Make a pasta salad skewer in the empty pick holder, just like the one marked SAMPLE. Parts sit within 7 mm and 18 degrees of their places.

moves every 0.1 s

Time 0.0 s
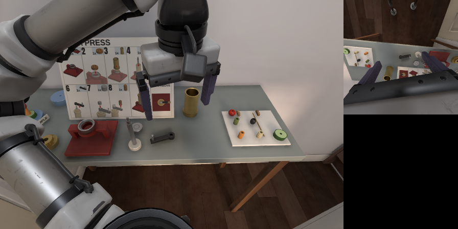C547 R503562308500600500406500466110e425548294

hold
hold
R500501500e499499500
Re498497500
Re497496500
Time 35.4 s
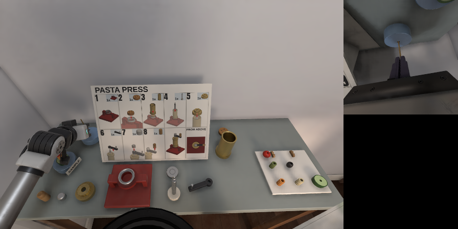C547 R411636356492563577401504486002e412610221

hold
R500500501
hold
hold
hold
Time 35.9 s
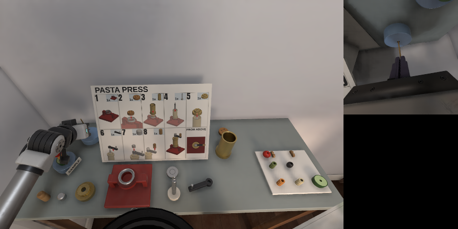C547 R411636356492564576401504486002e411609222

R500500500
R500499500
hold
R500498500
hold
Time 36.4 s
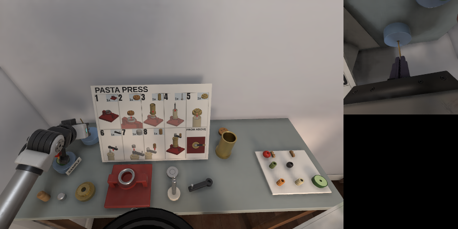C547 R411635356492564576401504486002e411609222

R501499500
hold
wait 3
R500501500
R500502500
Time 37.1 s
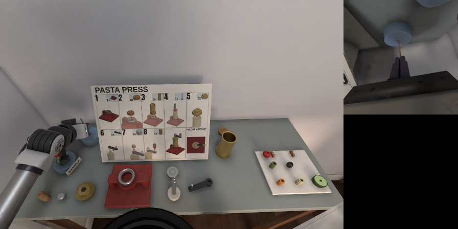C547 R411635356492564576401504486002e411609222

R500503500
R500503500
R500503501
R500503500
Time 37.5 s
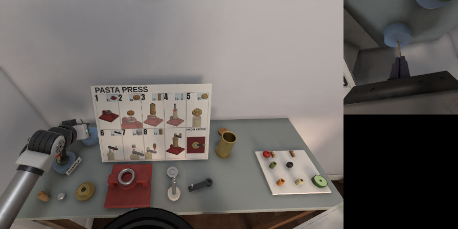C547 R411636356492564577401504486002e411609222

hold
hold
hold
R500503500499500500516
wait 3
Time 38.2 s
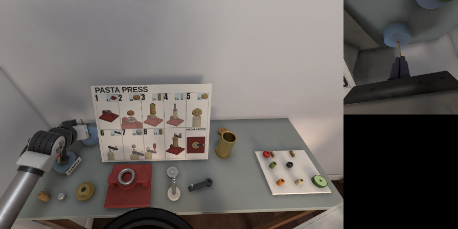C547 R411636356492563577401504486002e411610221

hold
hold
hold
R500500500
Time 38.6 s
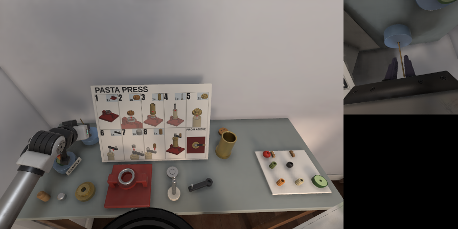C547 R411637356492564576401504486018e411609221

hold
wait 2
R501498497
R501495494
R501491490500500501500
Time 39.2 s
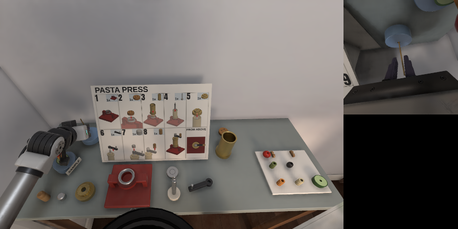C547 R411635354492564576401504486018e411609220

R502487488499500501503
R503483489498500501500
R503481490498500502505
R504480491498499502500e498489496
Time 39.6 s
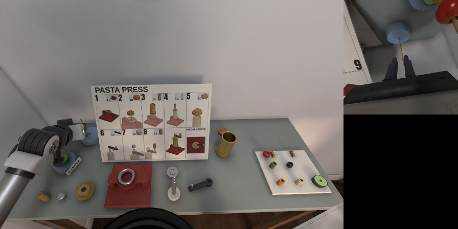C547 R412629350490565575401501486018e411604217

R504481492498499501506
R503486495
R501491498499499500500
R501495500
